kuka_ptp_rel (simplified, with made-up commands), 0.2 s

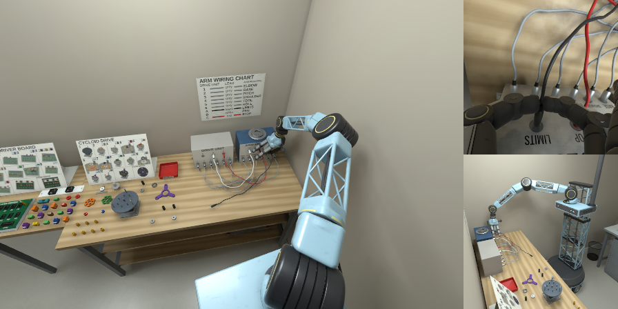R joints 47 79 39 60 -37 49 -100, 844 -375 113, 13 14 -98, 3 99 15, 0, tips 0 -12 156, 30 114 166, 0 9 158, -30 114 166. Torso joints 721. Base. Camera 16 177 1075, 67 -22 -71, -31 -95 0

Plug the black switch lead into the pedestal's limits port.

PTP_REL {A1 -0.66, A2 0.77, A3 0.14, A4 -2.00, A5 0.21, A6 0.95, A7 -0.52}
SET_thumb({thumb_x 0.0, thumb_y -0.6, thumb_z 0.9})
SET_index({index_x 0.0, index_y -5.7, index_z 3.3})
SET_middle({middle_x 0.0, middle_y 0.5, middle_z 1.0})
SET_ring({ring_x 0.0, ring_y -4.7, ring_z 2.4})
